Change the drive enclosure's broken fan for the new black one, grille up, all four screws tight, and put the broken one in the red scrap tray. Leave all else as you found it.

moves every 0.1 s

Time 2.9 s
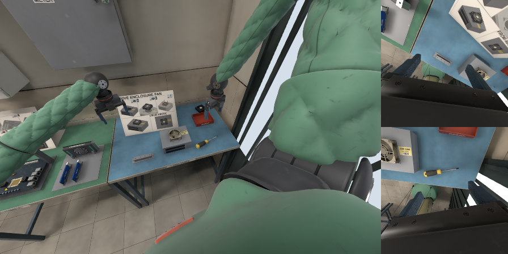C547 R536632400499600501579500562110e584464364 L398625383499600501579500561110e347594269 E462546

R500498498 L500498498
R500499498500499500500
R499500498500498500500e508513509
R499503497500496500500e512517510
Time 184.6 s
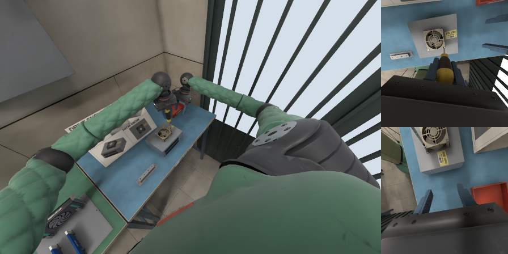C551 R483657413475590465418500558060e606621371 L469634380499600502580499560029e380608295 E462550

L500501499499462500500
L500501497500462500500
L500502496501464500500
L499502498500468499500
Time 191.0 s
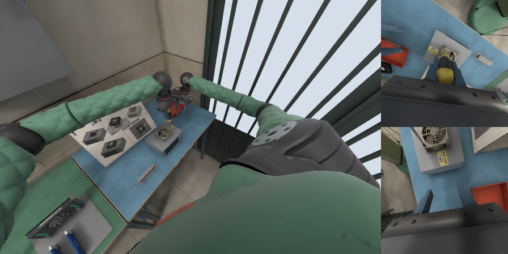C551 R483656413475590465418500558060e606620371 L471634379502600499473500404029e371581300 E462550

L500502499500462500500
L500502499500461500500
L500501499500461500500
L500502499500462500500
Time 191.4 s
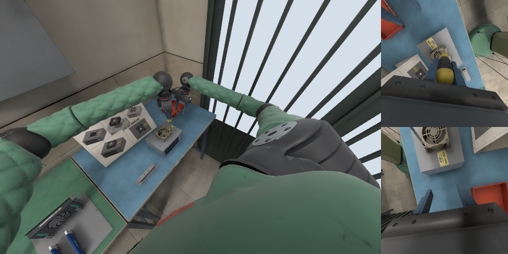C551 R483656413475590465418500558060e606620371 L471634379501600501529500404029e373586299 E462550

L499502498500463499500
L499502498500462499500
L499502498500462499500
L499502500499462499500
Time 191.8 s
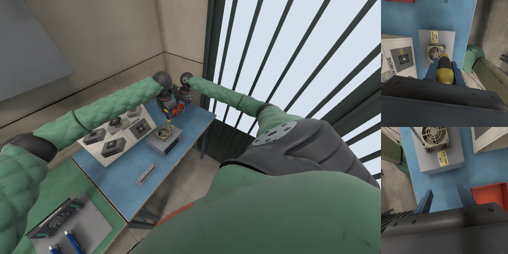C551 R483656413475590465418500558060e606620371 L471633380501600502575500434029e374591298 E462550

L499502499499461499500
L500502498500462500500
L500502498500462500500
L499501499499462499500
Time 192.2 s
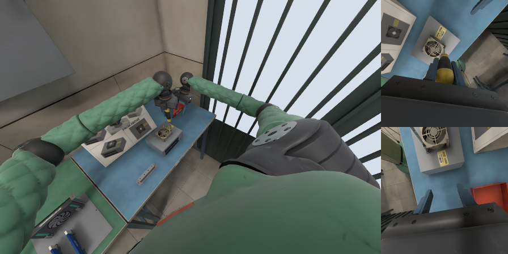C551 R483656413475590465418500558060e606620371 L470633380500600502599500483029e376597297 E462550

L499502500499462499500
L499502498500462499500
L499502496501462499500
L499501498500462499500
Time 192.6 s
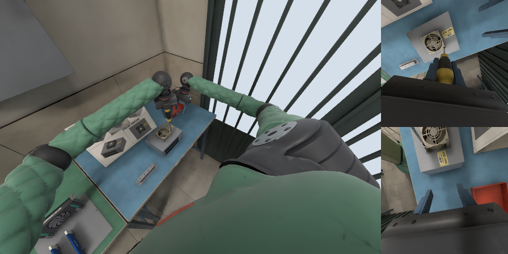C551 R483656413475590465418500558060e606620371 L470633380499600502592500538029e379604296 E462550

L499502498500462499500
L500502498500463499500
L499502498500461499500
L500501498500461499500
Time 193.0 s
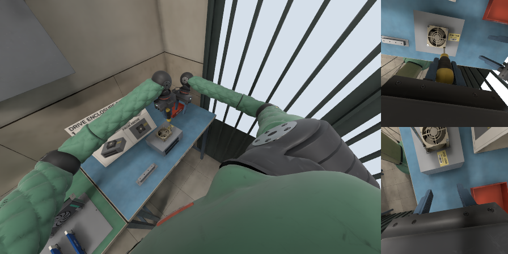C551 R483656413475590465418500558060e606620371 L469633381499600501558500581029e383612295 E462550

L500501498500464499500
L500502497501469499500
L500502497501478499500
L500502497501489499500
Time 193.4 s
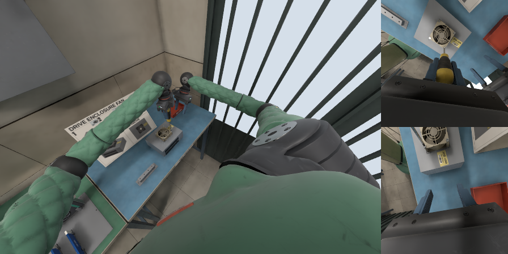C550 R483656413475590465418500558060e606620371 L469633380498600501523500597029e387619293 E462550

hold
hold
hold
L499497499e499494503
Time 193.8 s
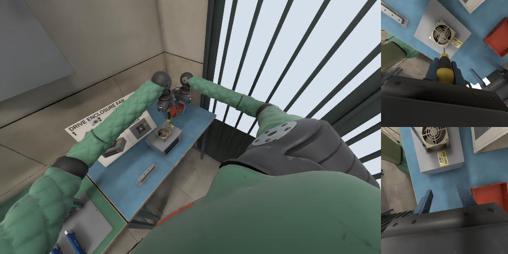C550 R483656413475590465418500558060e606620371 L469633380498600501522499598029e387619293 E462550

L500496498e496489504
L500495499500500499500e495486505
L501495499500502500500e494483507
L501495499500511500500e487471509
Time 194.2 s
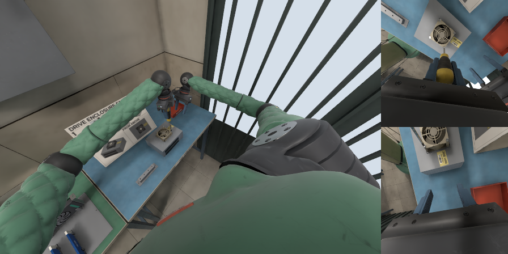C551 R483656413475590465418500558060e606620370 L469632380499600501525500597029e384614294 E462550

L501496499500522500500e480456511
L499497499500533499500e481454510
L498497499500540499500
L501498498500545500500
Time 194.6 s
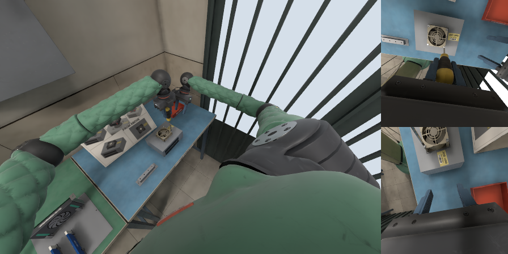C551 R483656413475590465418500558060e606620370 L469632380500600501569499572029e376598297 E462550

L502498498500549500500e499482507
L502498499500553500500
L501498499500553500500
L501498497501553500500
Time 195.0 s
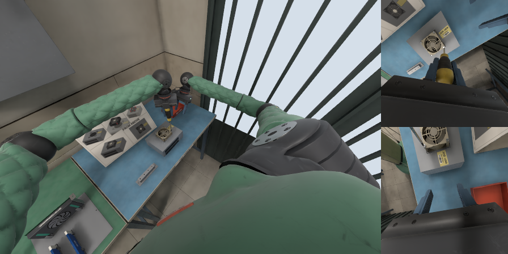C551 R483656413475590465418500558060e606620370 L470632380501600501600499504029e374590298 E462550

L500498497501552500500e499484505
L500498498500554500500
L500498498500552500500
L501497497500553500500
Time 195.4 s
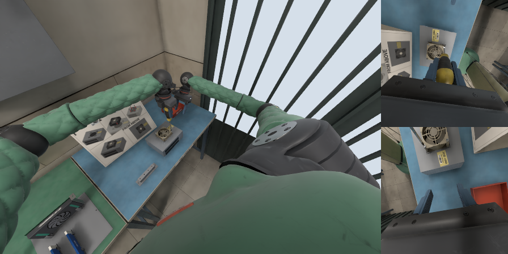C551 R483656413475590465418500558060e606620370 L471632380502600501573499432029e372583299 E462550

L500498497500552500500e502487505
L500498498500553500500
L500498496501552500500
L499499496501553500500
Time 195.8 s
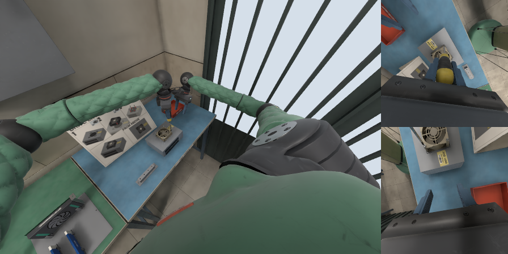C551 R483656413475590465418500558060e606620370 L471632378502600500504500400029e371578300 E462550

L499498498500553500500e502489504
L500498498500553500500
L499498497501553500500
L499498497501552500500
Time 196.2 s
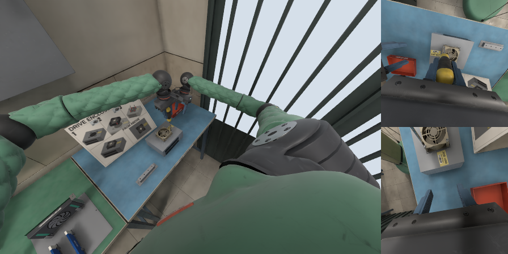C551 R483656413475590465418500558060e606620370 L470632378501600499431500427029e370573300 E462550

L499497498500552500500e503491504
L499498498500552500500
L498498497501553500500
L499498497501546500500
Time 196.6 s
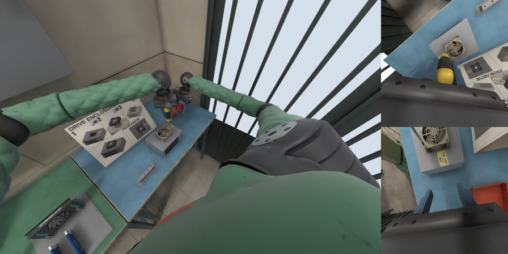C551 R483656413475590465418500558060e606620370 L469632378500600499400500496029e369569300 E462550

L499498499500536500500
L500498499500521500500
L500498499500509500500e505498504
hold
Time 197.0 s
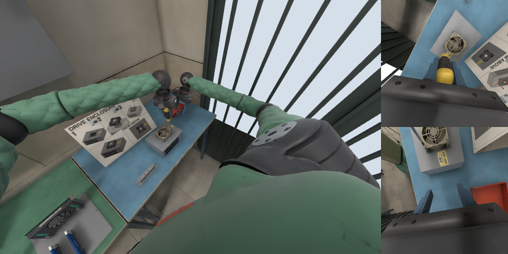C551 R483656413475590465418500558060e606620370 L469632378500600499403500522029e369567301 E462550

hold
hold
L500499498
L500501498
L500503498
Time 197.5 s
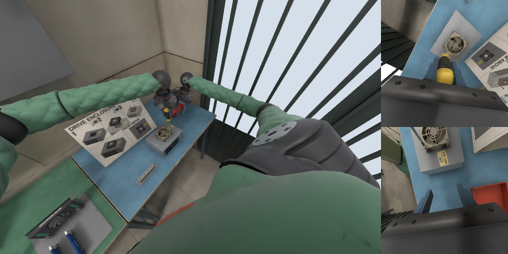C551 R483656413475590465418500558060e606620370 L469632378500600499403500522029e369567301 E462550

L500505498
L500505498
L500504499
L500504499
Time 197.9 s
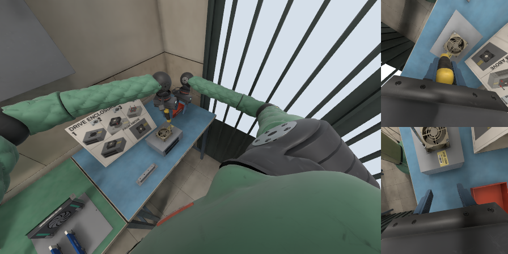C550 R483656413475590465418500558060e606620371 L469634378499600499403500522029e370568301 E462550

L500503499
L501503499500494500500
L501502499500484500500
L500502497501474499500
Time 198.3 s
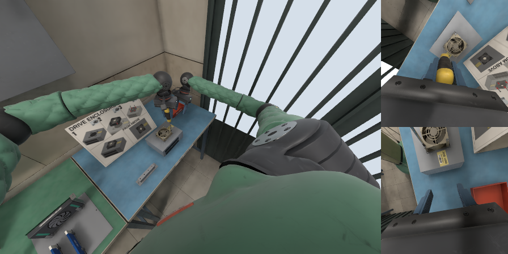C550 R483656413475590465419500558060e606620371 L469633379499600498401499512029e370568302 E462550

L500502497501466499500
L500502497501462499500
L501501499500463500500
L500501498500462499500
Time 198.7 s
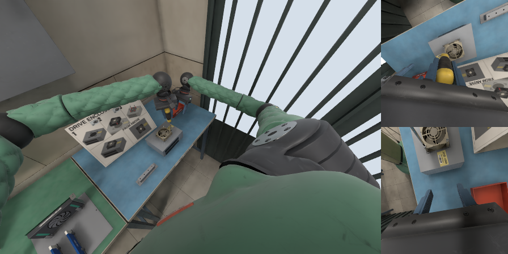C550 R483656413475590465418500558060e606620371 L470633378500600499408500462029e370572301 E462550

L501501499500461500500
L501502499500462500500
L501502499500462500500
L500501499500462499500
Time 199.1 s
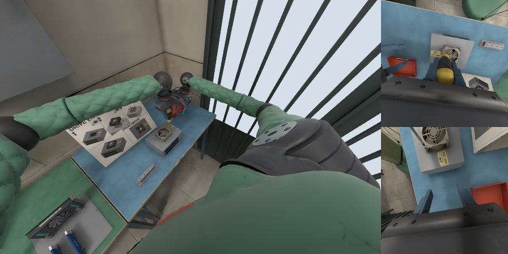C551 R483656413475590465418500558060e606620371 L471633378500600499442500418029e371576300 E462550

L500501499500462499500
L499502498500462499500
L501502499500463500500
L501502499500463500500
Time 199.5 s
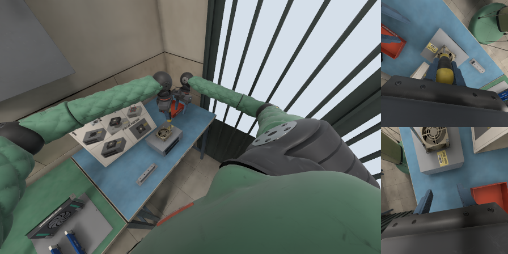C551 R483656413475590465418500558060e606620371 L471633379501600500494500400029e372581300 E462550

L500501498500462499500
L500502499500461499500
L499502500499462499500
L499501500499462499500
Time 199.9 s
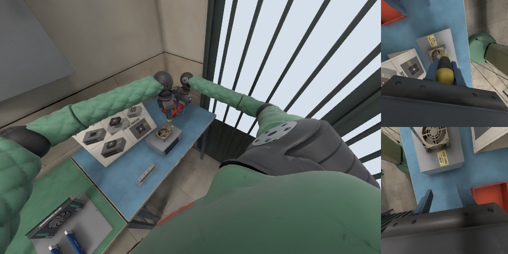C551 R483656413475590465418500558060e606620371 L471633379501600501548500412029e373585299 E462550

L499502499500462499500
L499502498500462499500
L499501498500462499500
L499502498500463499500
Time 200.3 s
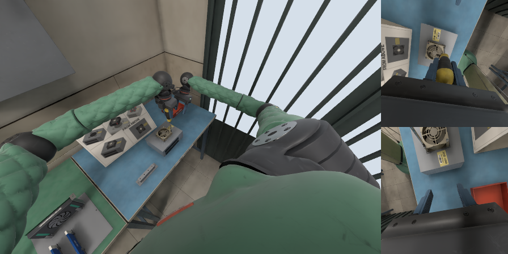C551 R483656413475590465418500558060e606620371 L471633380501600502587500451029e374591298 E462550

L500502499499463500500
L500502499499461500500
L499501498500462499500
L499501498500462499500
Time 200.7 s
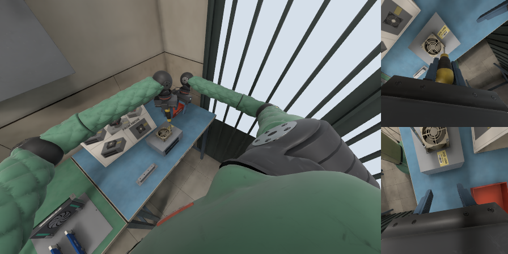C551 R483656413475590465418500558060e606620371 L470633380500600502600500504029e376597297 E462550

L499502498500461499500
L499502498500462499500
L499501497500462499500
L499501497500462499500
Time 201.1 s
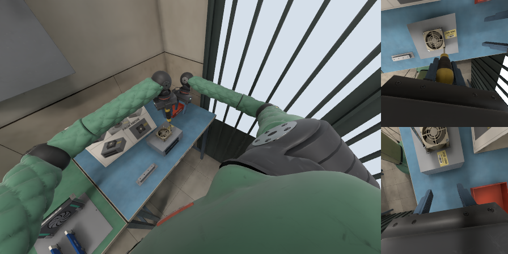C551 R483656413475590465418500558060e606620371 L469633380500600502582499557029e379604296 E462550

L501502497500462500500
L500502497500462499500
L500501497500464499500
L499501497500470498500
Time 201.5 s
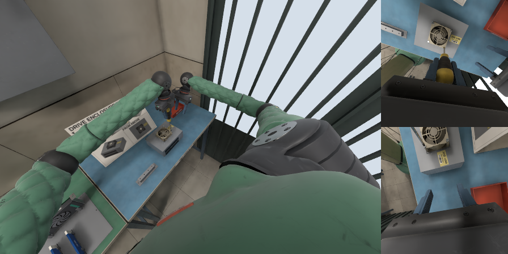C551 R483656413475590465418500558060e606620371 L469633380498600502541499591029e382612294 E462550

L500502498500479499500
L500502498500489499500
L500502498500496499500
hold
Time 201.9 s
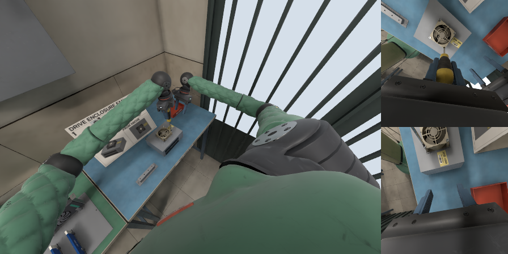C550 R483656413475590465418500558060e606620371 L469633380498600501522499597029e384615294 E462550

hold
L501496498500500500500e500493504
L502494498e498488506
L501493498e497485507
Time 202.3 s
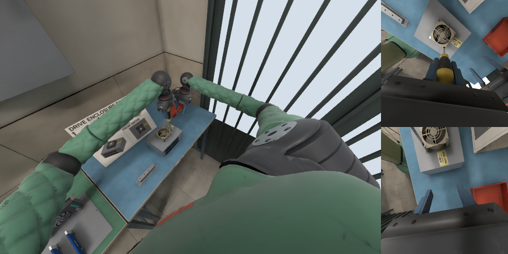C551 R483656413475590465418500558060e606620371 L469633380498600501522499597029e383612294 E462550

L500494498500501499500e495485506
L498494498500506499500e491477506
L497496497500513499500e487468507
L497497496500526500500e482455508
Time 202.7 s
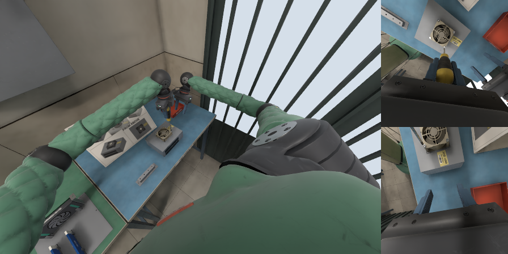C551 R483656413475590465418500558060e606620370 L469632379499600501531499595029e377603295 E462550

L497499494500538500500e485462506
L497498493500547500500
L497498491500550500500
L497497491500552500500
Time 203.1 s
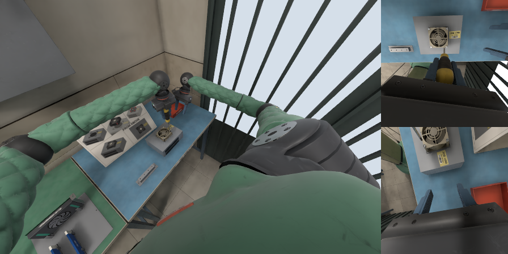C551 R483656413475590465418500558060e606620370 L468632377500600502582499557029e371591296 E462550

L496498491500552500500e493485500
L495499491500552500500
L495498491500552500500
L496498490500552500500
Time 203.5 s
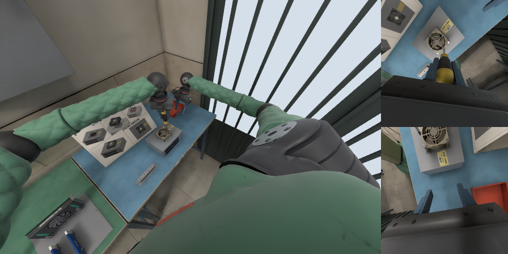C551 R483656413475590465418500558060e606620370 L466632374501600501598499482029e367584295 E462550

L496498491500551500500e495487500
L495499491500552500500
L495499490500552500500
L496499490500552500500
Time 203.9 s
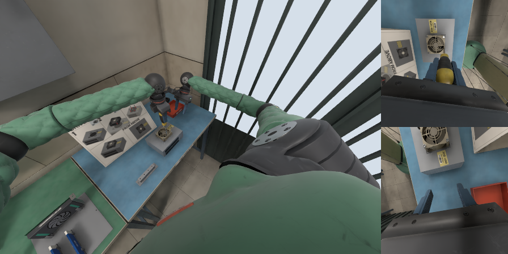C551 R483656413475590465418500558060e606620370 L465632370502600500559499419029e363579293 E462550

L495499490500552500500e496489499
L495499490500551500500
L495500491500551500500
L495500491500548500500
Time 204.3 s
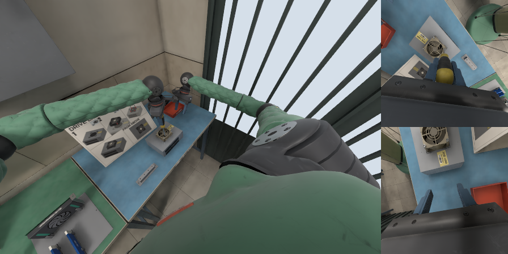C551 R483656413475590465418500558060e606620371 L462632366501600499485499401029e360574292 E462550

L495499491501543500500
L497499492501531500500e497494499
L498499495500519500500
L498498497500509500500
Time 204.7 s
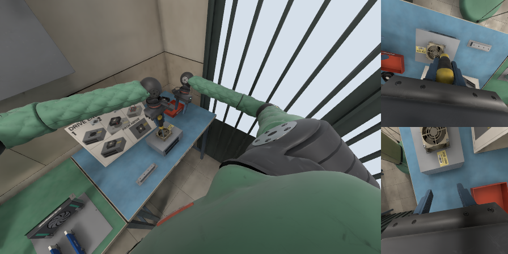C551 R483655413475590465418500558060e606620371 L461632364501600499441500419029e358571290 E462550

L499498499500503500500
hold
hold
hold
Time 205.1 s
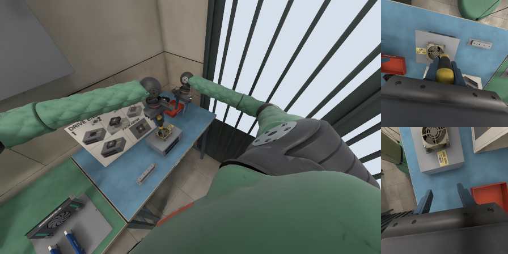C551 R483655413475590465418500558060e606620371 L461632364501600499439499421029e358570290 E462550

L500501498
L500504498
L500506499
L500506499
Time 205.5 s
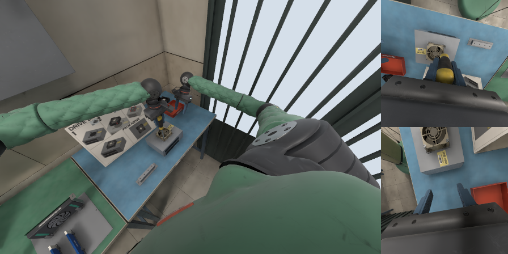C550 R483655413475590465418500558060e606620371 L461634364500600499439499421029e358571291 E462550

L500507499
L500506498
L499505499500500499500
L499504499
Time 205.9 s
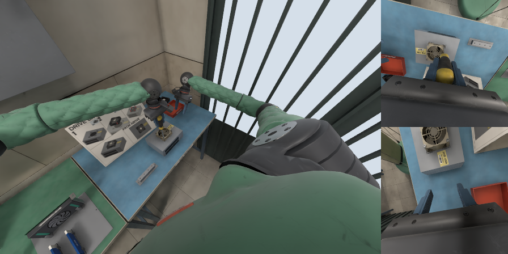C550 R483656414475590465419500558060e606620371 L460634365501600498438499421029e358571291 E462550

hold
hold
hold
hold
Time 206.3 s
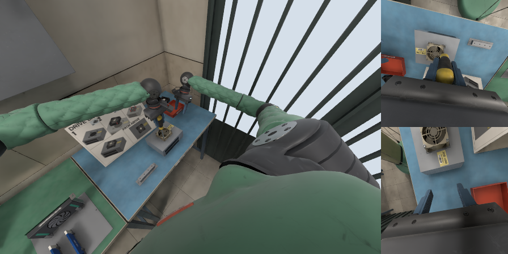C550 R483655413475590465418500558060e606620371 L460634364501600498439499421029e358572291 E462550

hold
hold
hold
L501504499500498500500
L501504499500494500500
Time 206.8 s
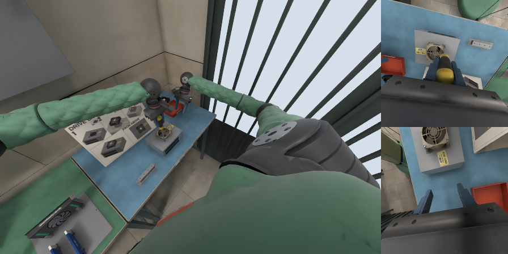C550 R483655413475590465418500558060e606620371 L460634365501600498439499420029e359572291 E462550

L499504498501490499500
L499503498501486499500
L501504498501482500500
L501504499500479500500
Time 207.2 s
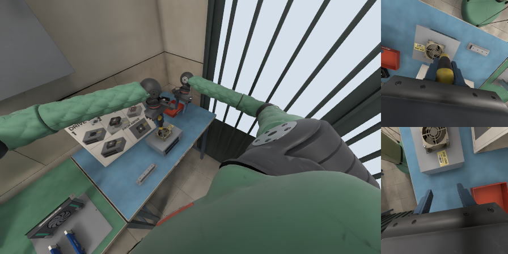C550 R483655413475590465418500558060e606620371 L460634365501600499456499410029e359573291 E462550

L501504499500475500500
L501504498501470500500
L501504498501466500500
L499504499500463499500
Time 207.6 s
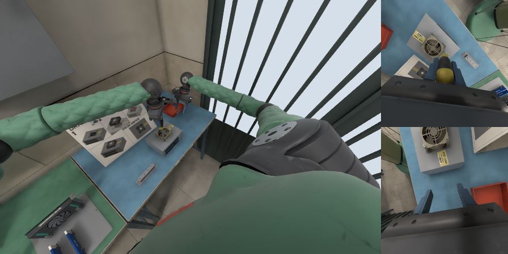C550 R483655413475590465419500558060e606620371 L461634365501600500496500400029e359576290 E462550

L500503499500463499500
L499504499500462499500
L501504499500461500500
L501504499500462500500
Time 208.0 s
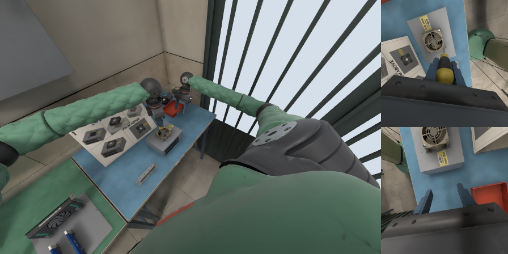C550 R483655413475590465418500558060e606620371 L461634366501600500549499413029e360581290 E462550

L501504499500462500500
L499504499500462499500
L499504499500461499500
L499503497501462499500
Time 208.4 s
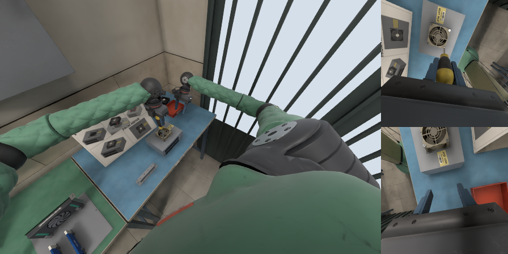C550 R483655413475590465418500558060e606620371 L460634366501600500588500453029e361586289 E462550

L499504497501462499500
L500504498500462499500
L500504498500462499500
L500504498500462499500
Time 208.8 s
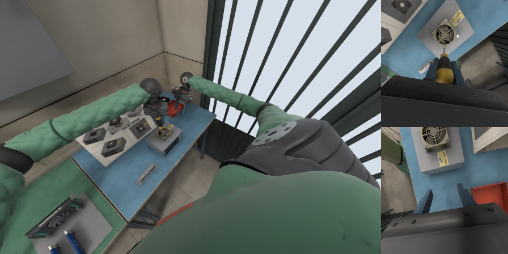C550 R483655413475590465418500558060e606620371 L460634366500600501600500506029e362592288 E462550

L500503498500461499500
L500504498500462499500
L500504498500462499500
L500503498500462499500
